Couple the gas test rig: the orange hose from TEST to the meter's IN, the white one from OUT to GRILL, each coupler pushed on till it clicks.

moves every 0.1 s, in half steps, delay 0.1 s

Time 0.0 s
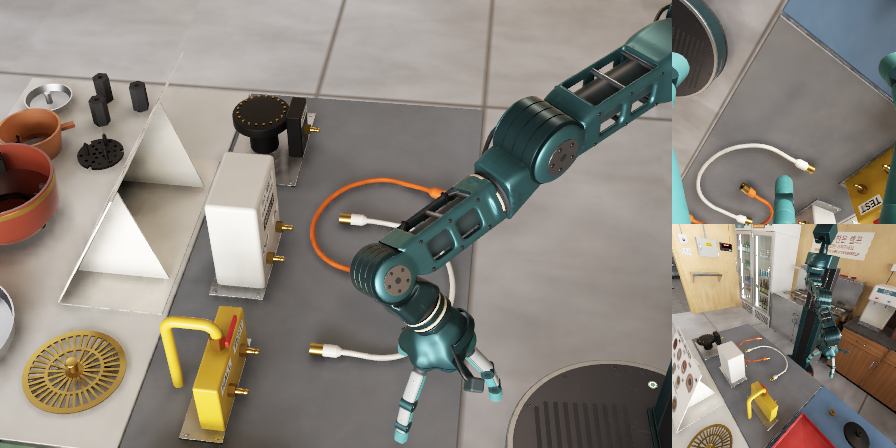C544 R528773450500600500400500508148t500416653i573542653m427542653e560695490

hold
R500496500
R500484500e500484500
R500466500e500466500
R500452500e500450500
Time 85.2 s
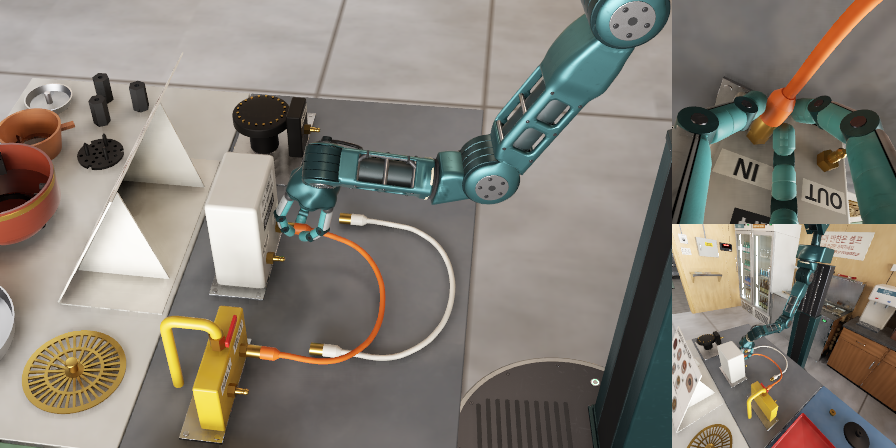C544 R476804563470595506482500402018t500476656i512507653m488507652e556754543

R506500498
R508500497i498499500m502499500
R508500497i497498500m504498501
Ri496497499m506497500
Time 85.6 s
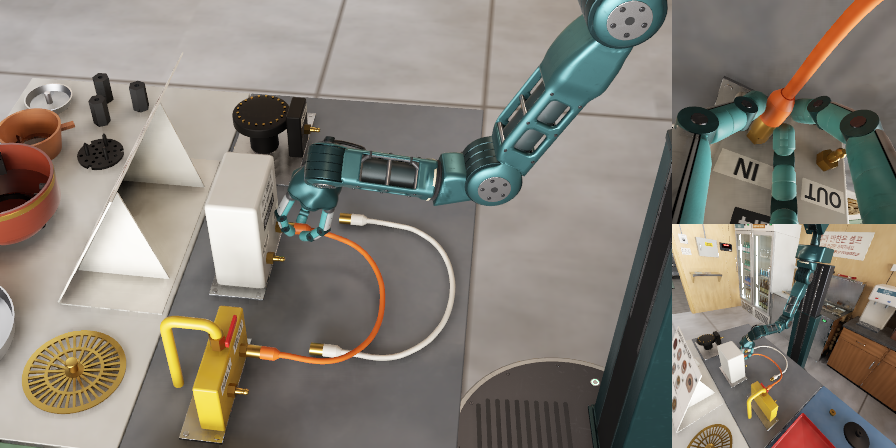C544 R476804563469595506482500402018t500476656i512507653m488507653e557755543

Ri494496498m508496499
Ri492495496m508495497
Ri490494494m509495495
hold
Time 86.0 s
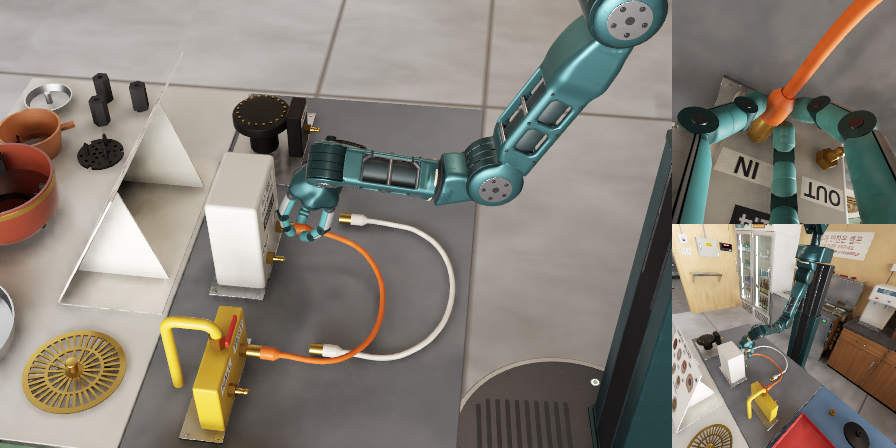C544 R476803563468595505482500402017t500476656i512507654m489506654e557755543

hold
Rt500492499i500500498m497502498
Rt500489496i501500497m493504499
Ri502501497m491505499
Rt500487496m496502499
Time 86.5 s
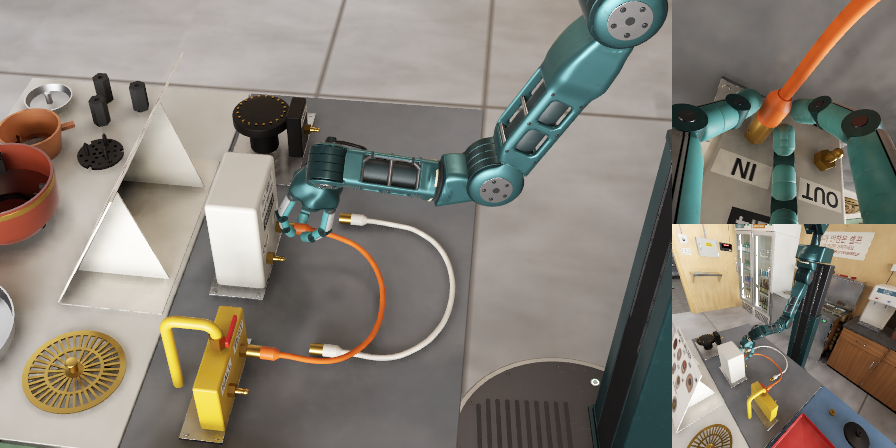C544 R477804563469595505483500402027t500467653i513507651m484509653e558755543

Rt500485501i501500500m502499500
Rt500492501i499500501m505497500
Rt500500501i499499502m505497500
Rt500506500
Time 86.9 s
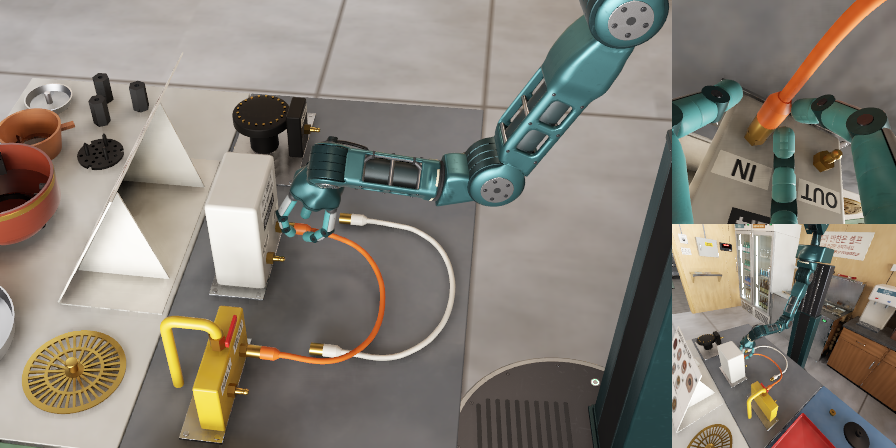C544 R477804563469595505483500402034t500456654i513508652m486508653e558755543

Ri498499502
Ri497498501
Ri496498500
Ri496498499
Ri496498497
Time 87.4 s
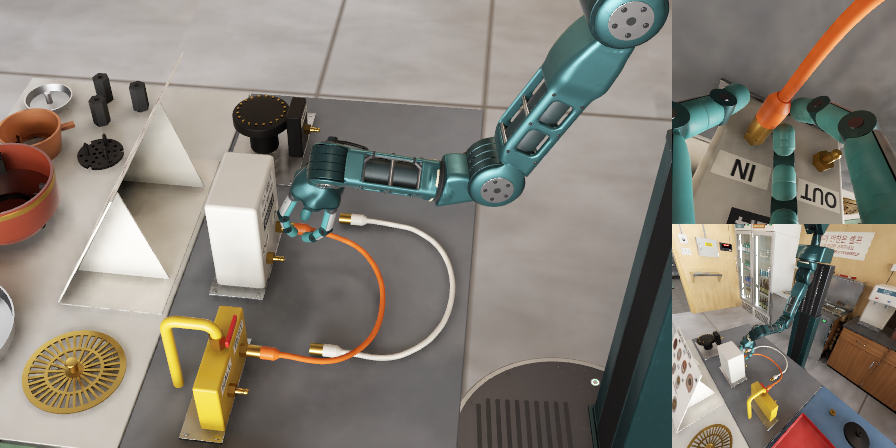C544 R477804563469595505483500402028t500461653i512507654m488507652e558755543

R502496500i497498496
R504490498i499499496
R508484495
R509482491i502501499
R511480485t500501499i502501501
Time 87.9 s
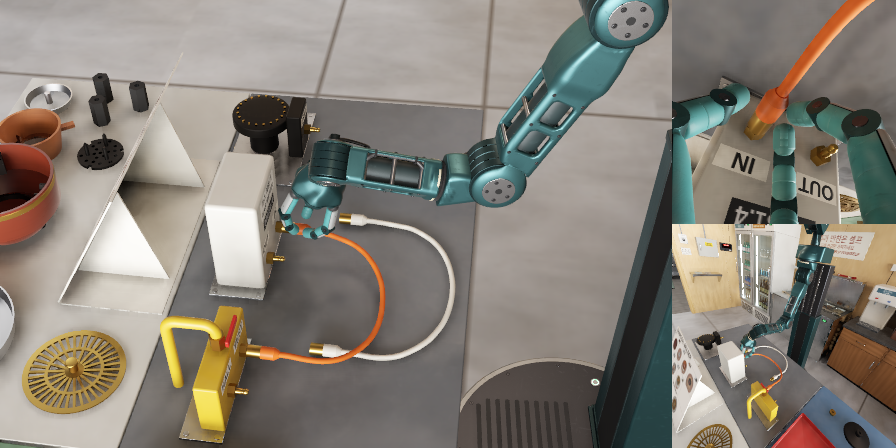C544 R478801562469595505483500402027t500461653i510506650m488507652e559755543

R512478479i502501502
R514480471t500501499i501501502
R513486463t500501500i500500502
R513494455
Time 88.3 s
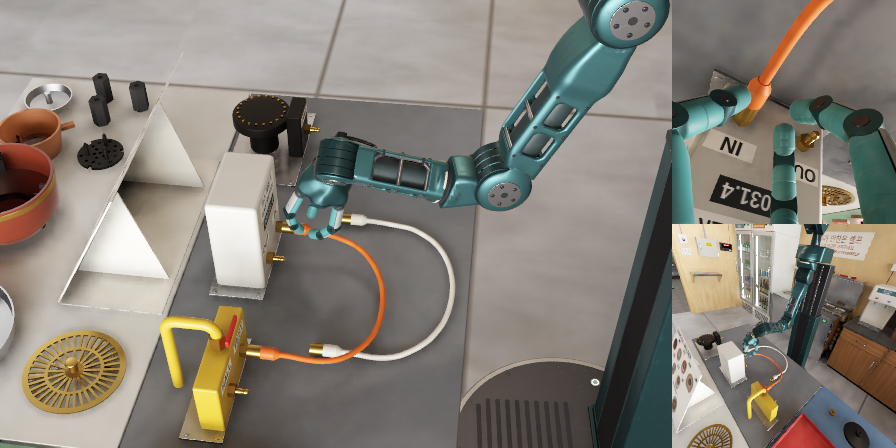C544 R481797556469595505483500402028t500462652i513507652m488507652e560756541

R512502451
R510506447500498502500
R508508445
R506510443500498502500
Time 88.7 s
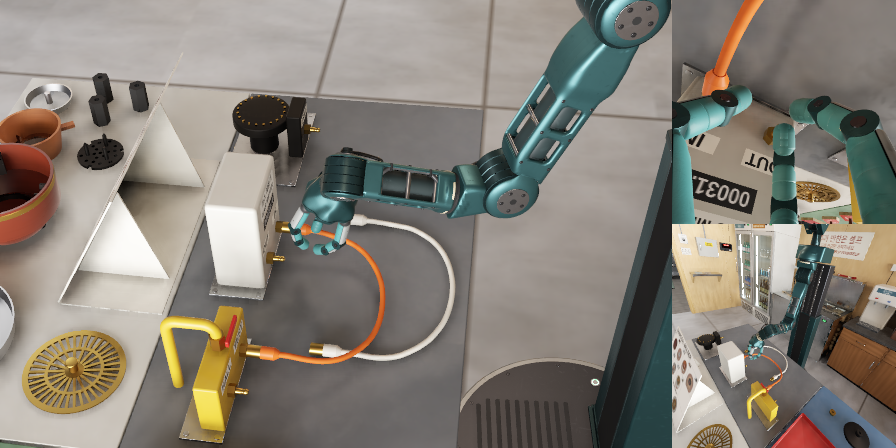C544 R483798546468595505483500401027t500463653i512507653m488507652e562757537

R504512444500498502500
R504512444498498502500
R504510444
R502508446496500500500
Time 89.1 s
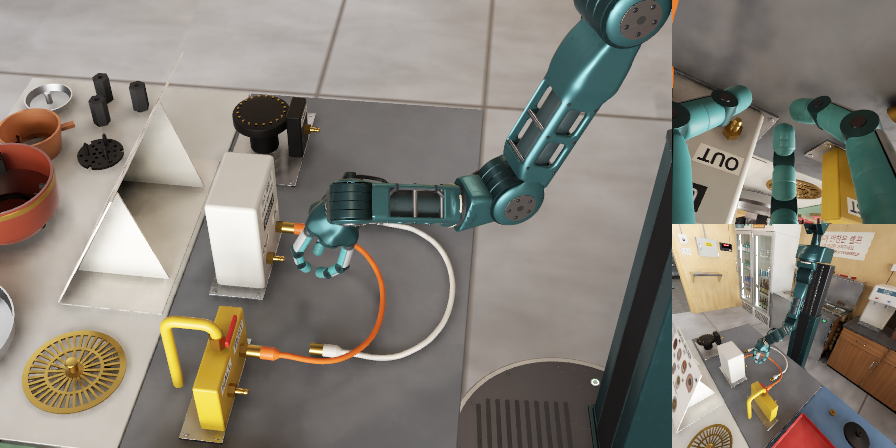C544 R484800534466594505484499401027t500463653i512507653m488507652e563756533

R502508448494500500500
R502508448492498499500
R504508446492498499500
R504508446492500499500
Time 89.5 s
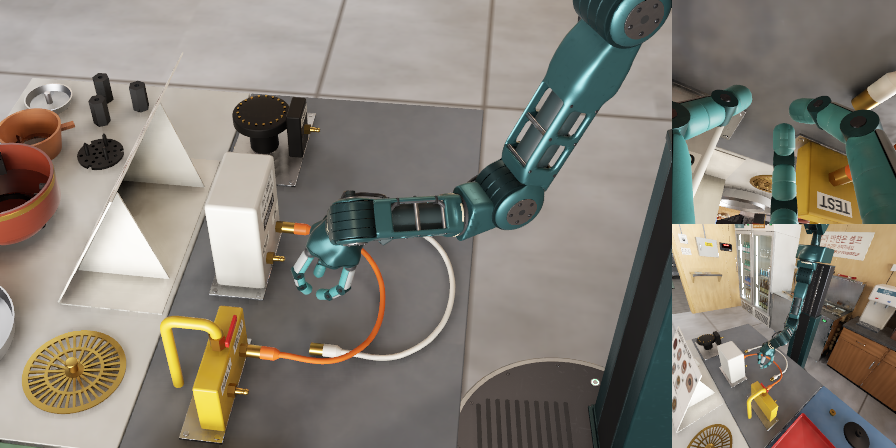C544 R484802523467594500485495401027t500463653i512507653m488507652e562755530

R504508448492500501500
R502508450492500501500
R503506454492500499500
R501506460494500498500
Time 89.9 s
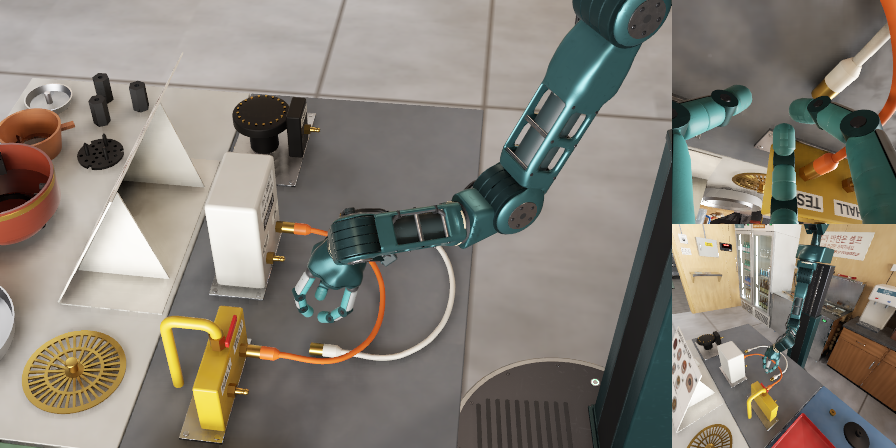C544 R485803512467594496484490402027t500463653i512507653m488507652e560754526

R501506464494500498500
R500506470
R500502474496500500500
R500502478
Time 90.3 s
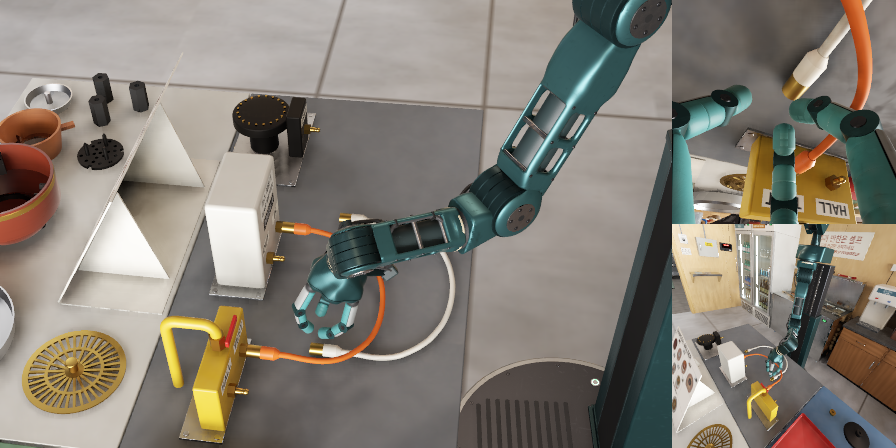C544 R485804506467594493484487402027t500463653i512507653m488507652e559753524

R499502486
R499502492498500500500
R500500498
hold
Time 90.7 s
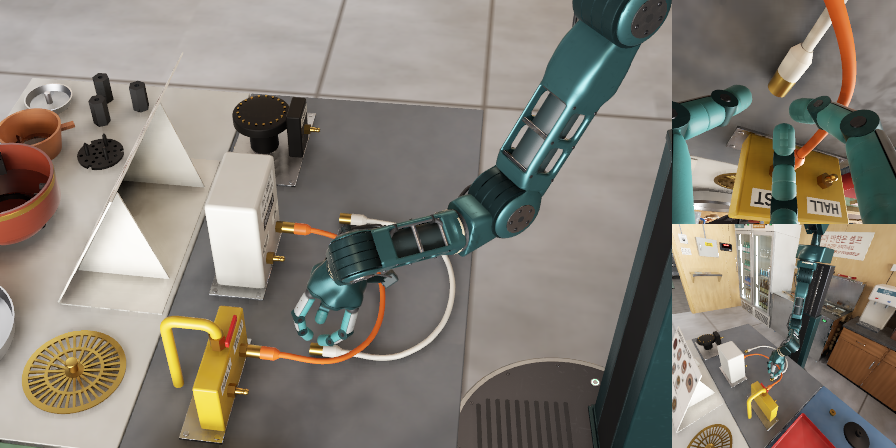C544 R485805503467594492484486402027t500463653i512507653m488507652e559753523

hold
R500502498502500500500
R502502496
R502504494506498500500
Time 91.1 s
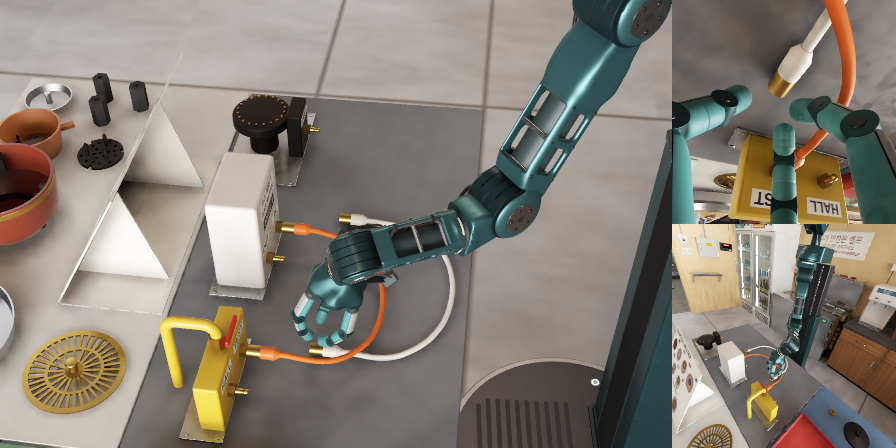C544 R485805503467594492484487402027t500463653i512507653m488507652e559752523

R503506492508498499500
R503510490508500499500
R505512490510500497500
R507516489512500497500
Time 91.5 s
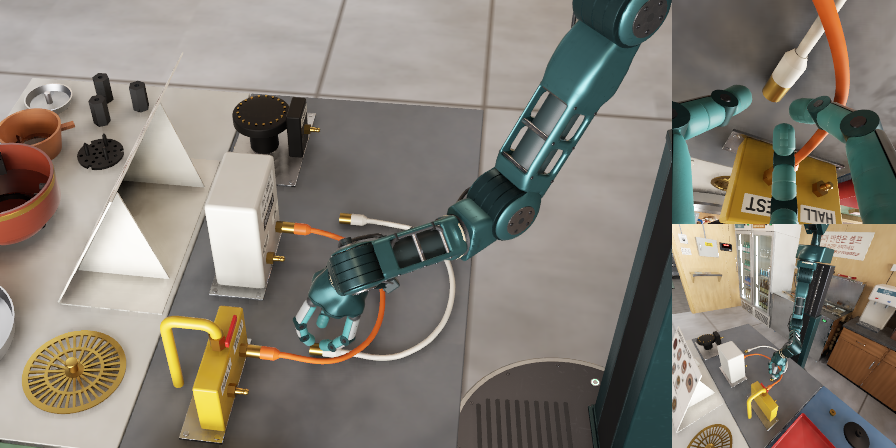C544 R486807501468595498485493401027t500463653i512507653m488507652e558751520

R509518491512500499500
R510520493508500499500
R510520495506500500500
R510522497
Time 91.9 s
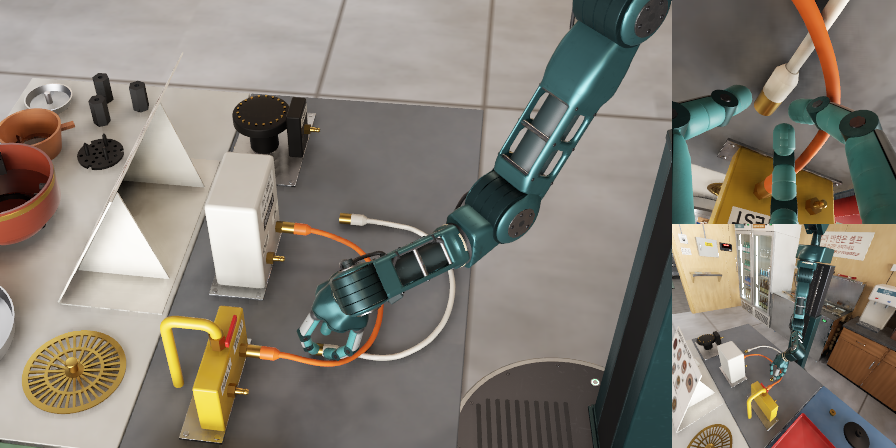C544 R488811500469595504485499401026t500463653i510506652m488507652e557750518

R510522499
R510520499
R508516499
R508512499
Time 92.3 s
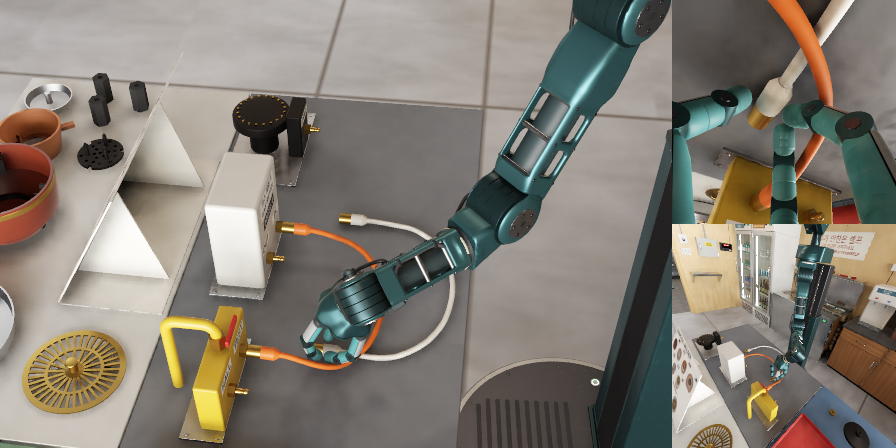C544 R488814500468595504484499401022t500463653i506503650m488507652e558750517

hold
hold
hold
R504506504
R505506508
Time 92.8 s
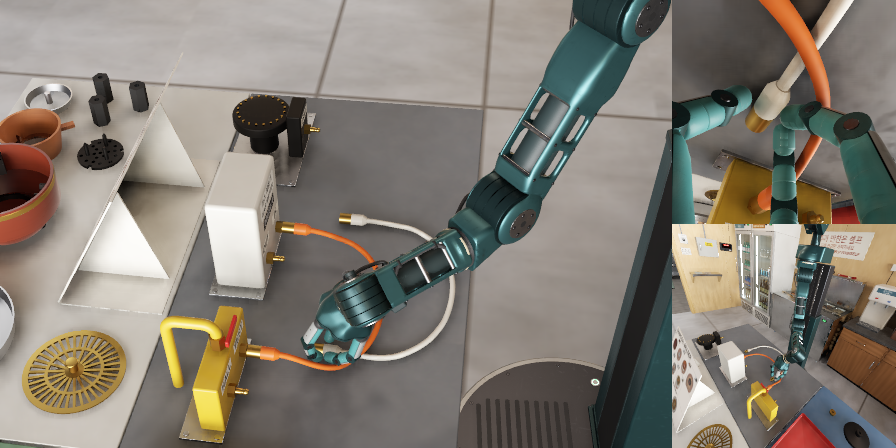C544 R488814500469595504484499401022t500463653i505503650m488507652e558750517

R503506512502500498500
R503506514
R501504518502502498500i510506504
R503504520502504500500i511506504
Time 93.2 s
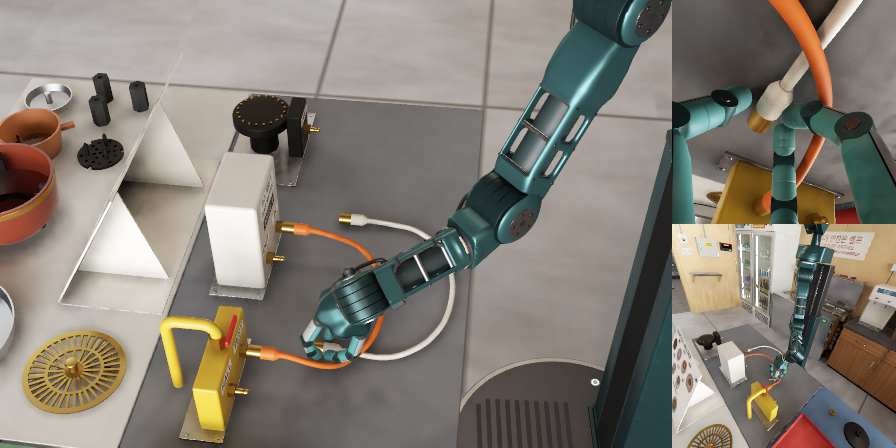C544 R488814502469595505484499401023t500463653i507504650m488507652e558750518

R504504522502506500500i509505504
R506506524502506500500i505503502
R508506525502506498500i503502501
R508506525502506500500i503502501
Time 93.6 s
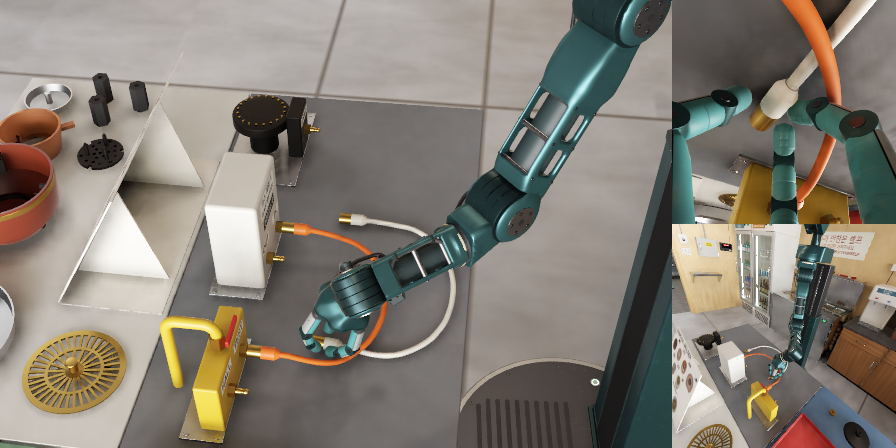C544 R489814506470595506479500402026t500463653i511507652m488507652e558751520

R504504522500506500500i504502501
R504504522500506500500i504502502
R501502518500506500500
R501500514i500500501
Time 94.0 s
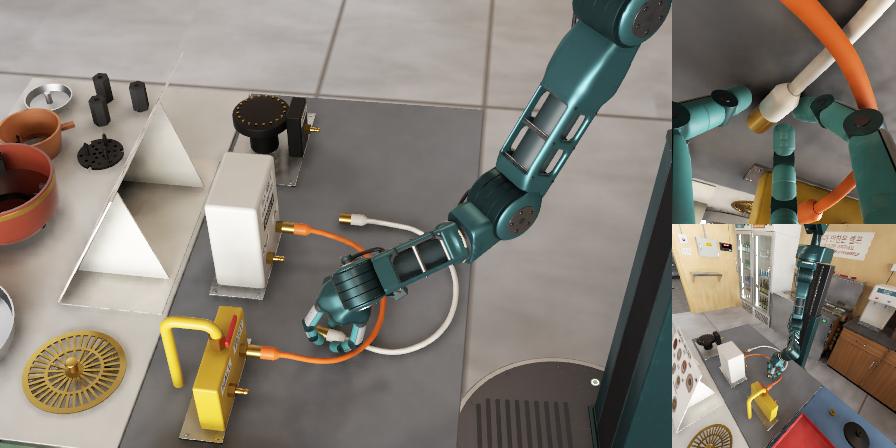C544 R489815510470595507475500403029t500463653i514508653m488507652e559752522

R501502510502504500500i498499500
R501502508i496498499
Ri495497498
Ri495497498
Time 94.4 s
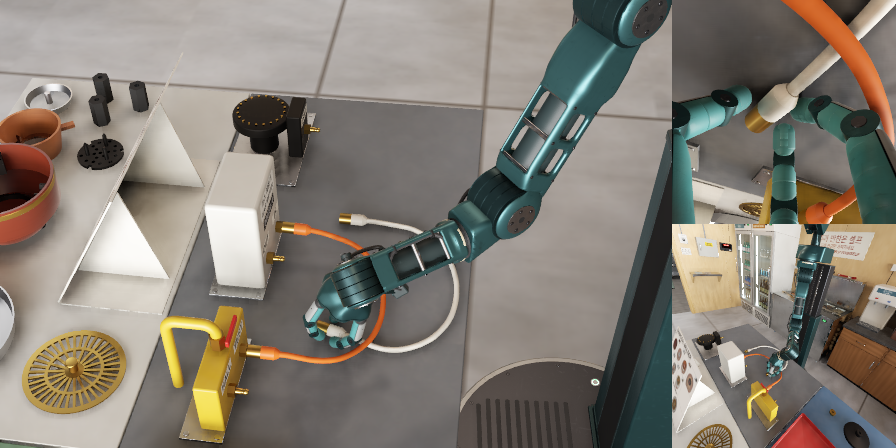C544 R489815511470595509473500404027t500463653i512507653m488507652e559752522

Ri498499499
Ri501501500
Ri503502501
R502500498500504500500
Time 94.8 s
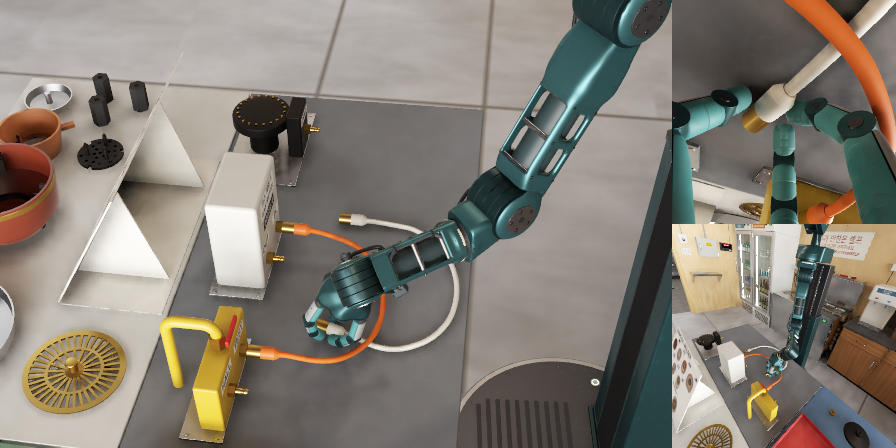C544 R489815511470595509473500404026t500463653i511506652m488507652e559752522

R502500498498506500500
R504500498498510502500
R504500498500512502500
R506500498500510500500
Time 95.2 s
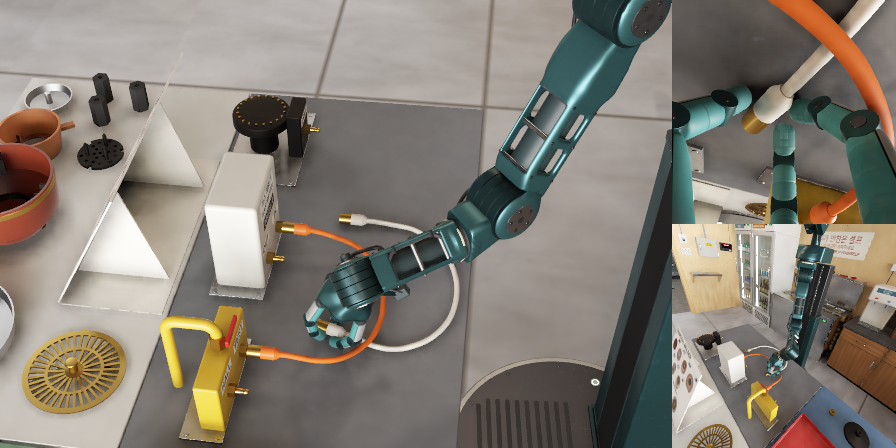C544 R490815511470595510467500406027t500463653i512507653m488507652e558752522

R502500498500506500500
R502500500500504500500
hold
R500500500
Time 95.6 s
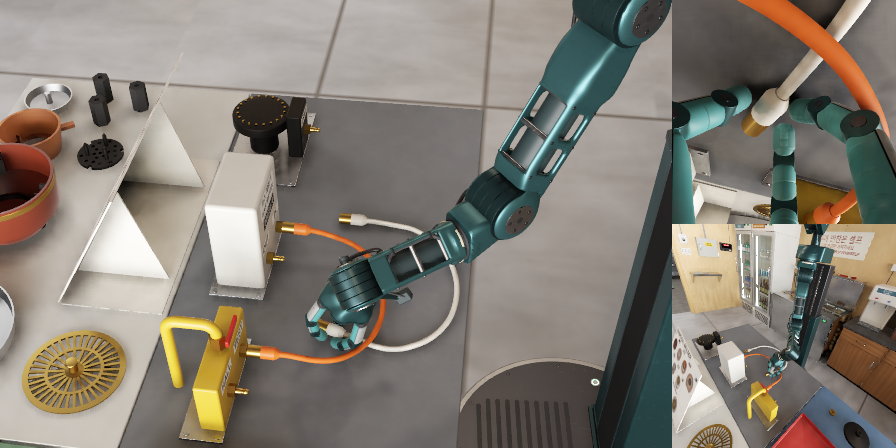C544 R490815511470595511464500407027t500463653i512507653m488507652e558752521

hold
Rt500511500i498499500m502499500
Rt500515502
Rt500519499
Rt500521496
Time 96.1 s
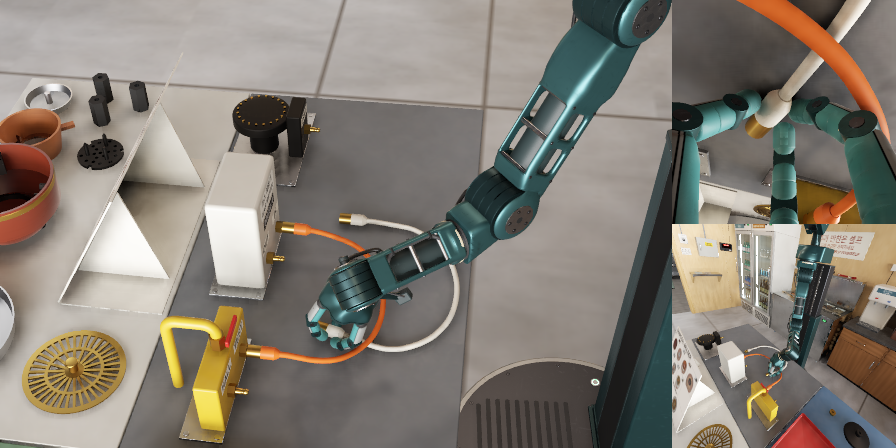C544 R490815511470595511464500407019t500473655i512507653m489506652e558751521

Rt500524493i498499499
Rt500525492i496498498
Rt500526491i494497497m502499500
Rt500525490i493496496m504498500
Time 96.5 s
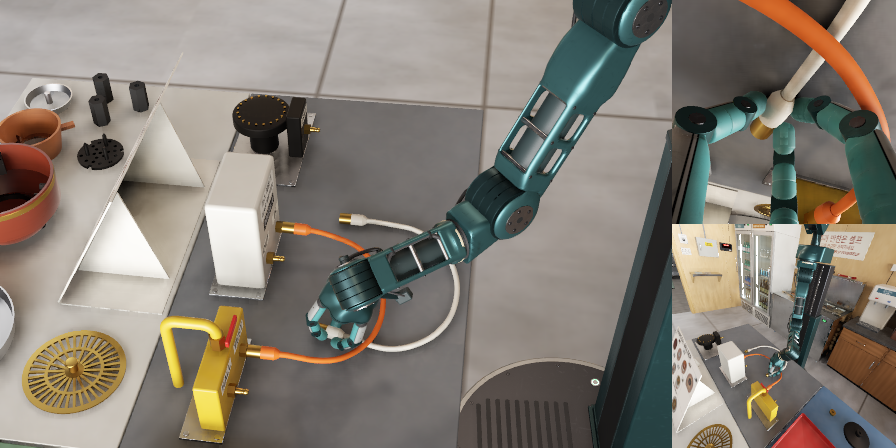C544 R490815511470595511464500407018t500476656i512507654m488507653e558751521

Ri491495494m505497499
Ri489494493m506497498
hold
hold
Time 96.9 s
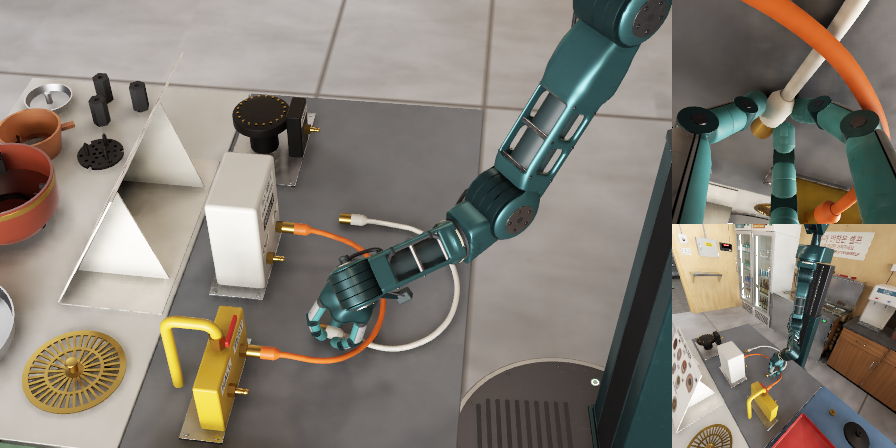C544 R490814511470595511464500407018t500476656i512507653m489507654e558751521

R500502502
R499500508500496500500
R497498512
R497494516500496500500
R495492520498494500500
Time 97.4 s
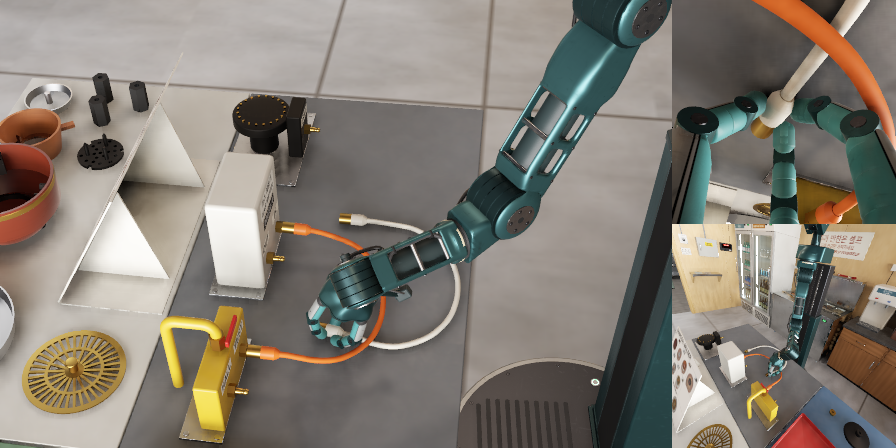C544 R490814512470595511466500406018t500476656i512507653m488507654e559752523

R496490524498492500500
R496488528500490500500
R494486533500490500500
R495488534500492500500
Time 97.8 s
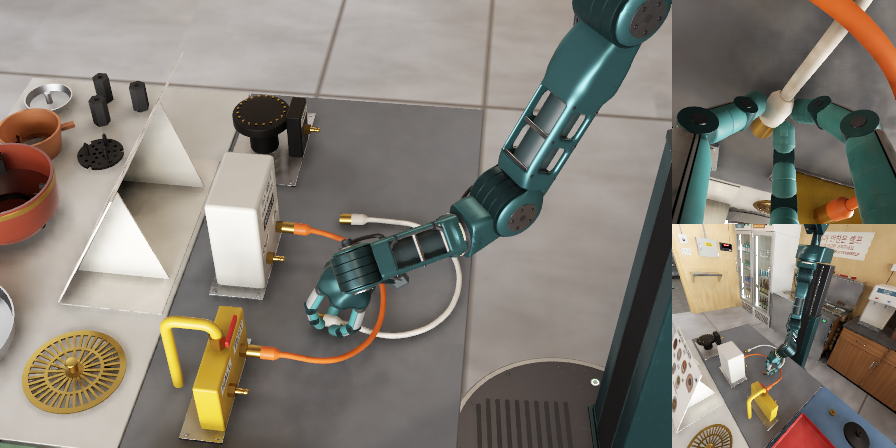C544 R489812517469595508472499404018t500476656i512507653m488507654e561754526

R493488535500494500500
R493488535500494502500
R493488535502494502500
R495488534502494500500
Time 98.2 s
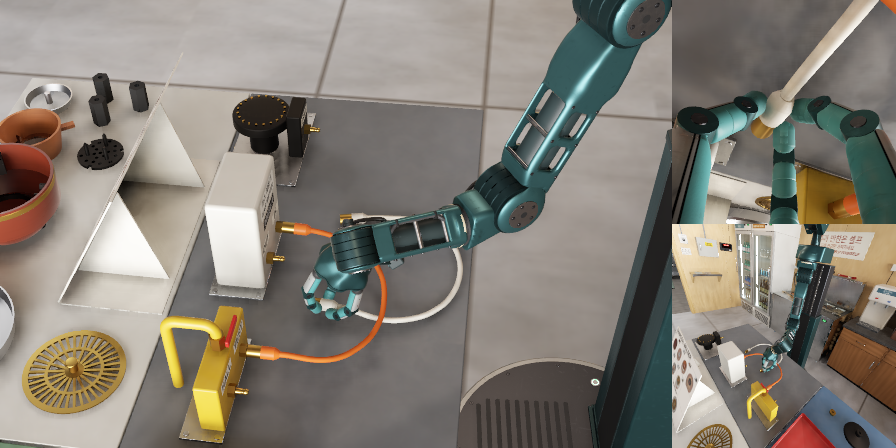C544 R488810525469595507476499403018t500476656i512507653m488507654e563756530

R493486535500494500500
R493488535500494500500
R493488535
R493488535500496500500
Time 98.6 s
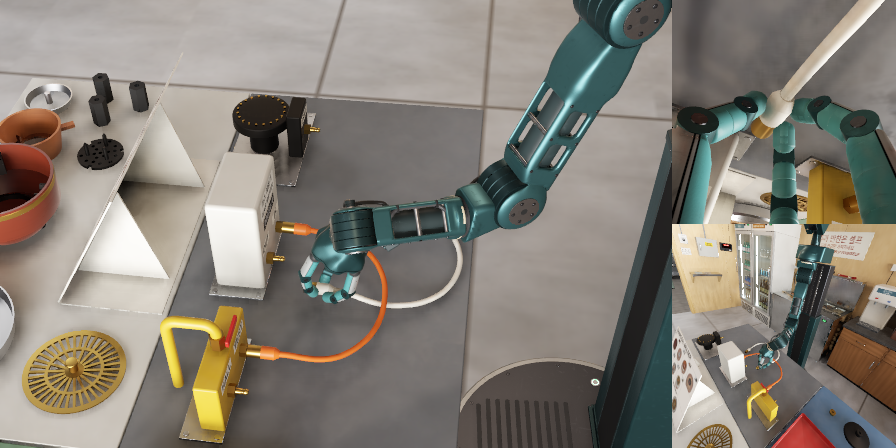C544 R486807532469595506480499402018t500476656i512507653m488507654e563757533

R490490533500496500500
R490492531
R490492527500498500500
R492492523
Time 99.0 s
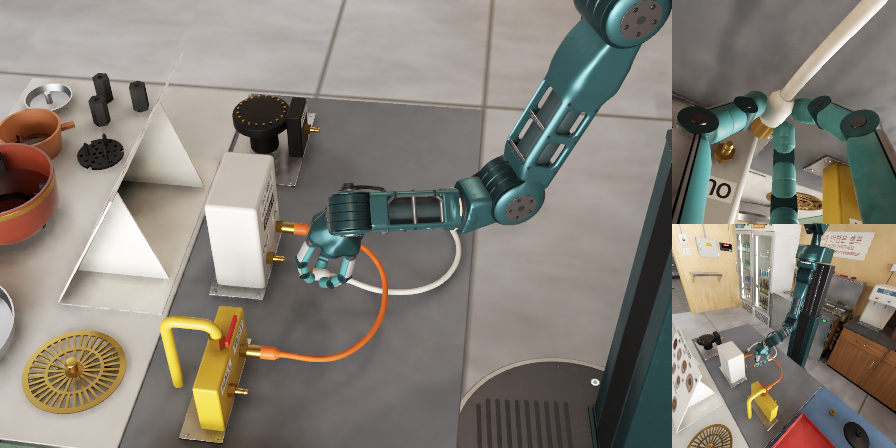C544 R484805538469595505482499402018t500476656i512507653m488507654e563757535

R493494519
R495496512
R497498508502498500500
hold
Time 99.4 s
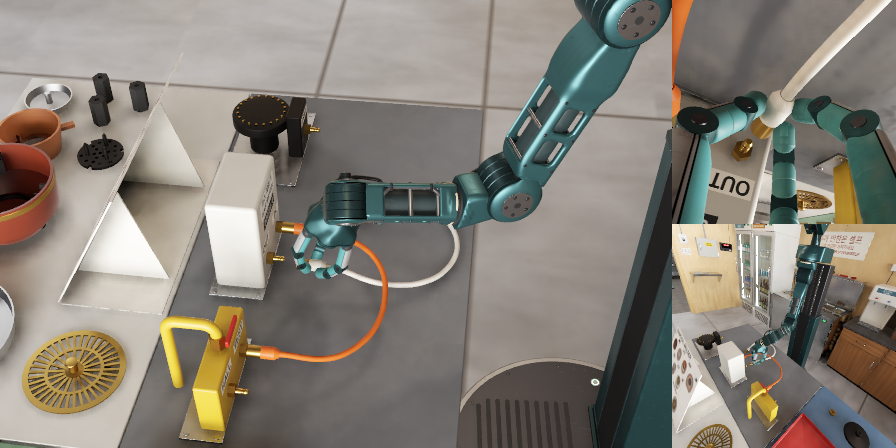C544 R483804541469595505482499402018t500476656i512507653m488507654e562757536

hold
hold
R498498502
R492496503498500502500
R488496503
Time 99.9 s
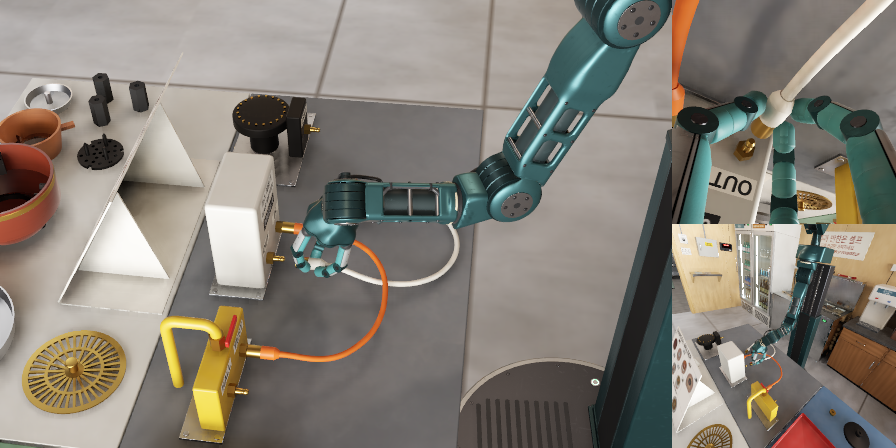C544 R483804542468595505483500401018t500476656i512507653m488507654e562756536

R488498503
R488500503
R488500503
R488500501
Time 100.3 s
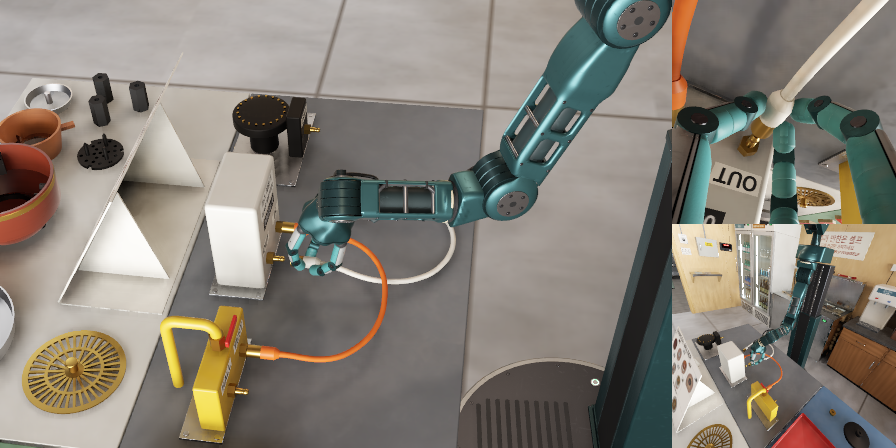C544 R480804543468595504483499402018t500476656i512507653m488507654e560756536

R488500501
R488500501
R488498503
R488498503
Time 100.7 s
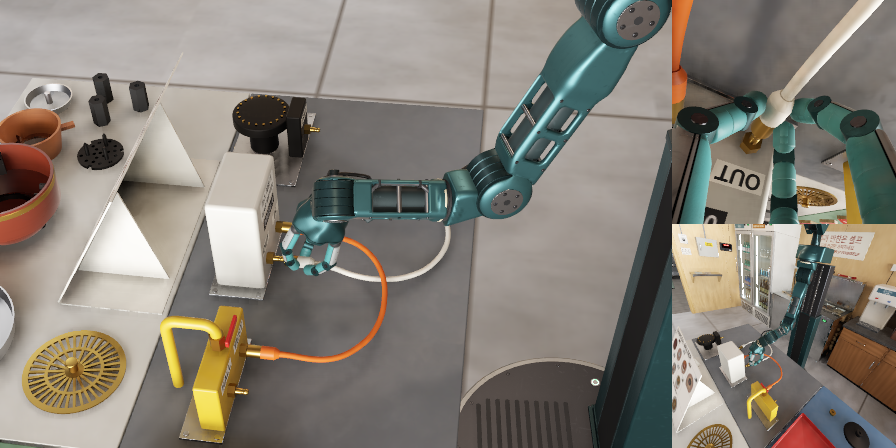C544 R478804543468595504483499402018t500476656i512507653m488507654e558754536

R488498501
R486500501
R486502503
R486502503
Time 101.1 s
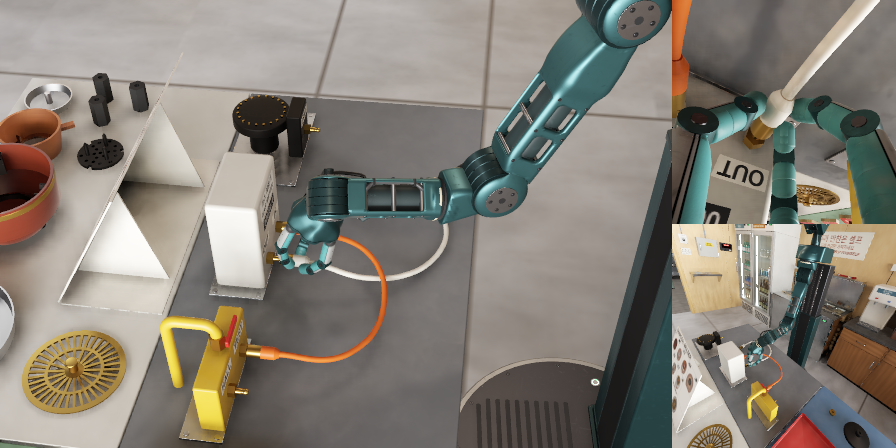C544 R476804543468595504483499402018t500476656i512507653m489507654e556753536

R484502501
R486502501
hold
R500502500
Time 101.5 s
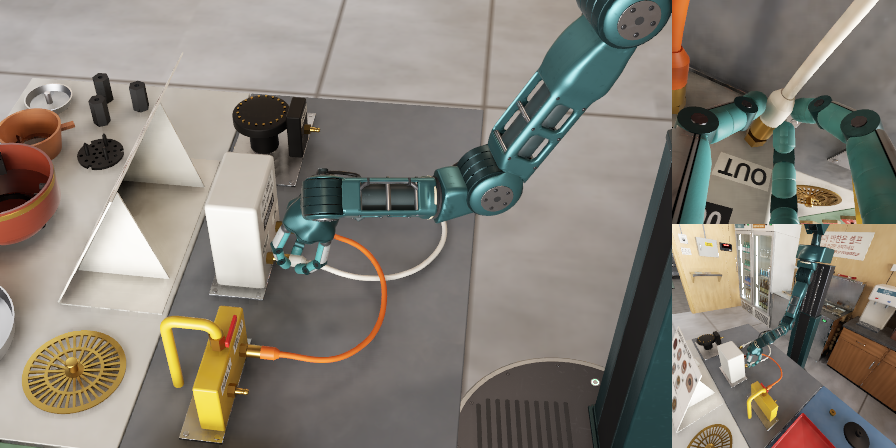C544 R474804543468595505483499402018t500476656i513507653m489506654e554752536

hold
R498502500
hold
hold
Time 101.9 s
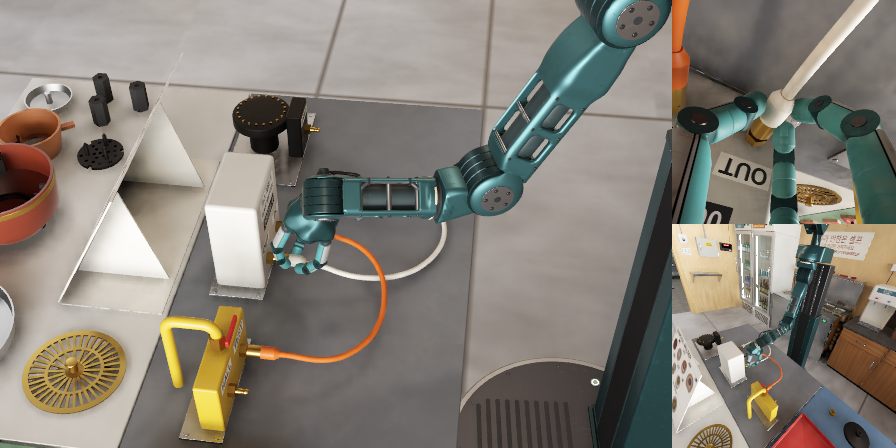C544 R474804543468595505483499402018t500476656i512507653m489507654e555753536

hold
R496502500
R490502501
R488502503
R486500503
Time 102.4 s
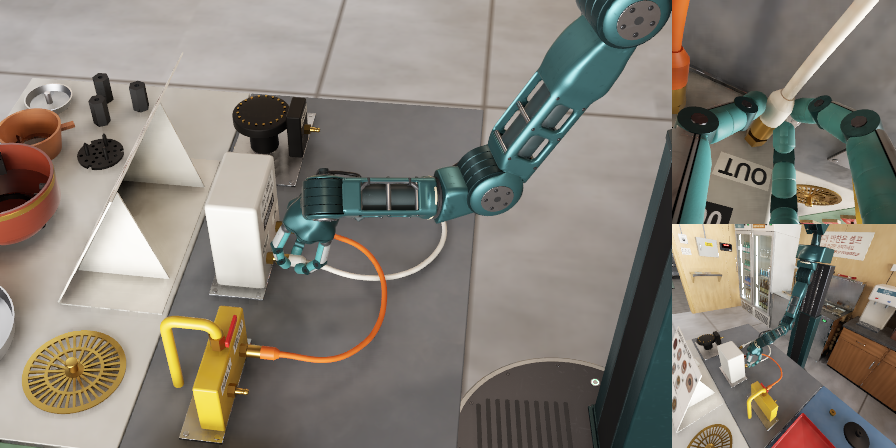C544 R474804543468595505483499402018t500476656i512507653m489506654e554752536

R484502503
R484502503i496498499m501499498
R484502503i495497499m502499497
R482500503i493496498m502499496
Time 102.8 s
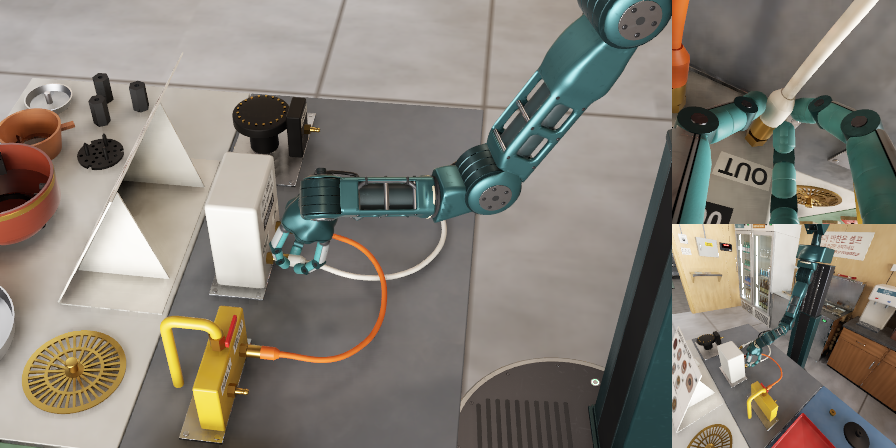C544 R474804544469595504483499402018t500476656i513508653m488507653e553752536

R480500503i490494497m504498496
Ri488493496m505497497
Ri486492494m507496498
R480498503
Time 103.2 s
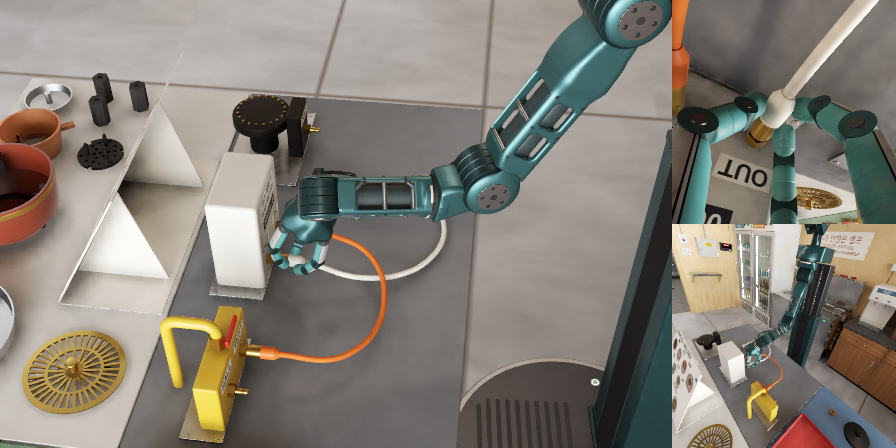C544 R474804544470595504483499402018t500476656i512507654m488507652e552752536

R478500504
hold
hold
hold
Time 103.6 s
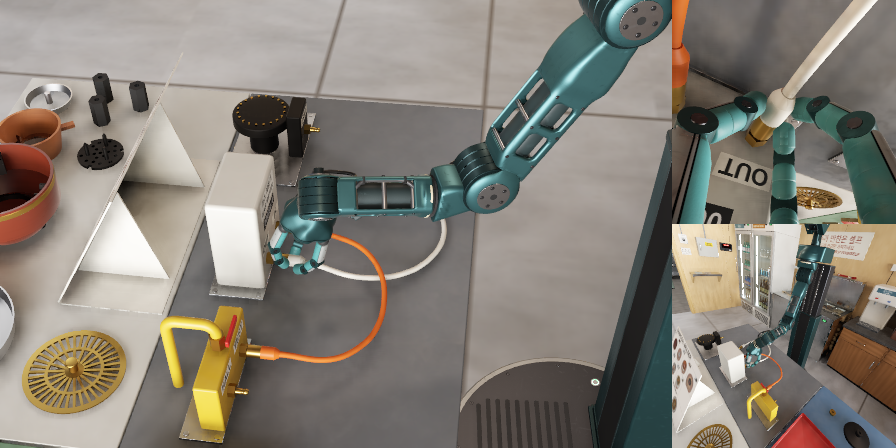C544 R474804544469595504482499402018t500476656i512507654m489507653e552751536

R478500504
R476500504
R474500504
R474500504
R472500504
hold
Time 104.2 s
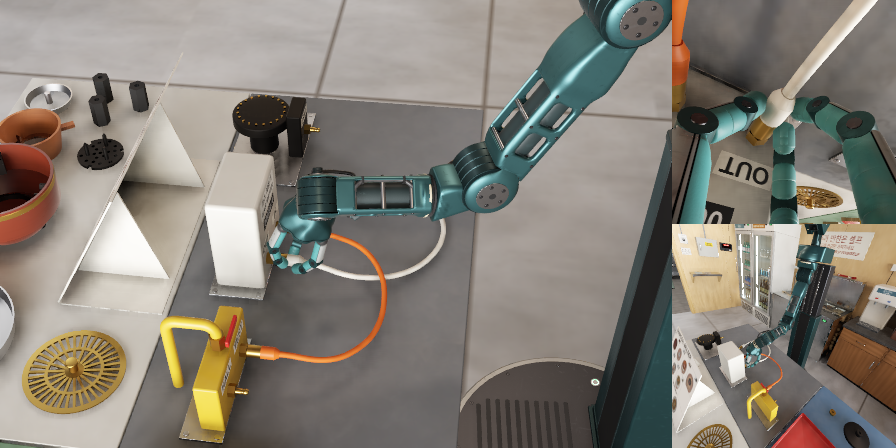C544 R473804544469595504483499402017t500476656i512507654m489507653e551751536

R476500504
hold
R474500504
R472500504
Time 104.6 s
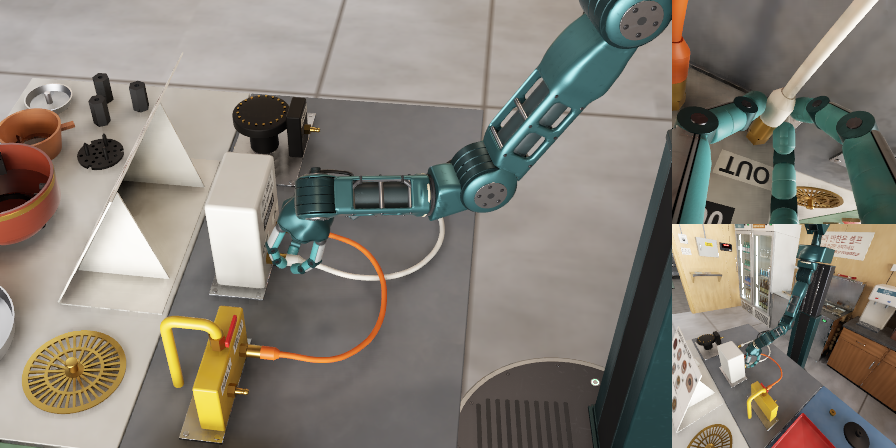C544 R472804544470595504482499402017t500476656i512507654m489506653e551751536

hold
R472500506
hold
R472500506
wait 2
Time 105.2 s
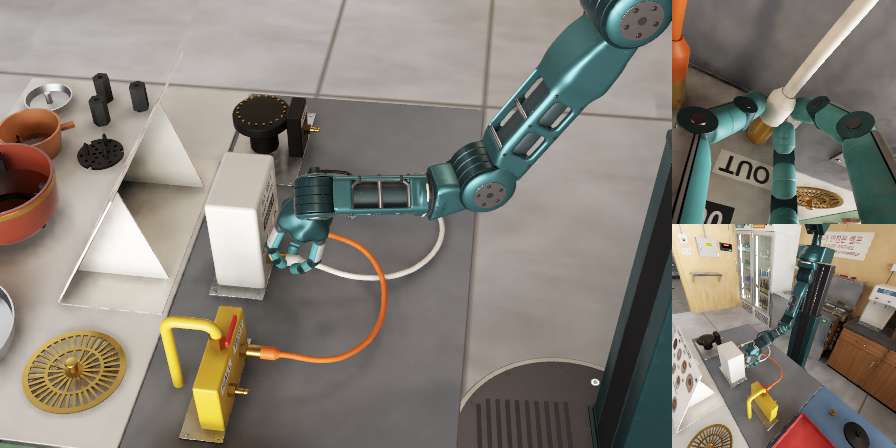C544 R472804544470595504483499402017t500476656i512507654m490506652e551750536

R476502506
R482502503
R488502503
R492502503
R498502502
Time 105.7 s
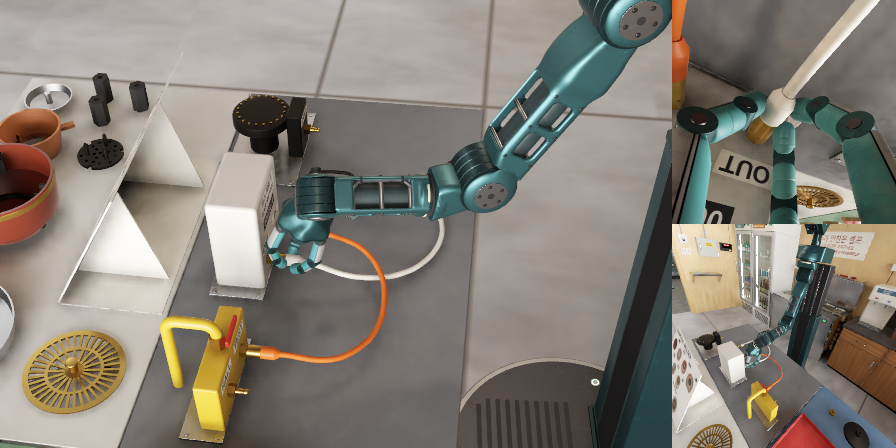C544 R472804544469595504483499402017t500476656i512507654m489506653e552751536

R504502502
R506502500
R508502499
hold
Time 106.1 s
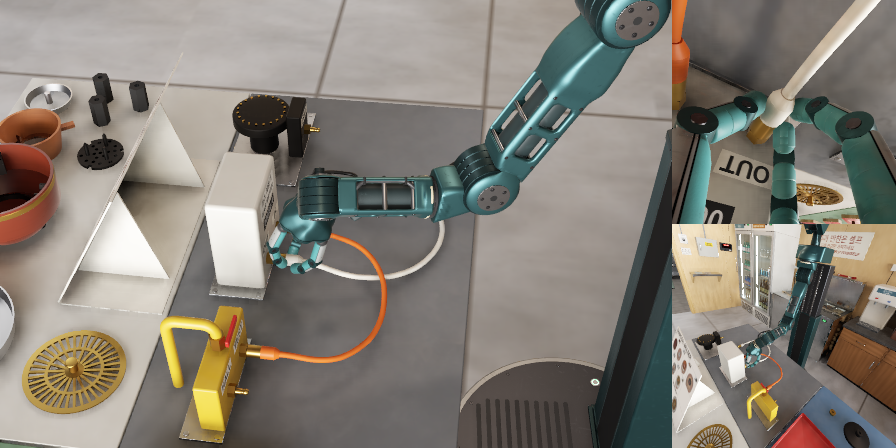C544 R473804544467594504483499402017t500476656i511507654m489507653e554752536

Ri498499496m501499499
Ri500500497m502499499
Ri501501497m503498498
Ri498499496m504498498
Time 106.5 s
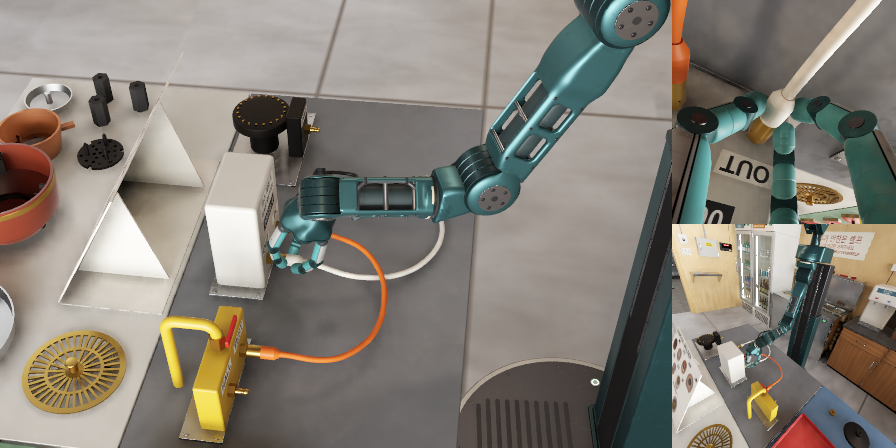C544 R473804544467594504483499402019t500476656i513508653m488507653e554752536

Ri494497496m506497498
Ri490494496m508496497
hold
Rt500505497i496498500m501500499
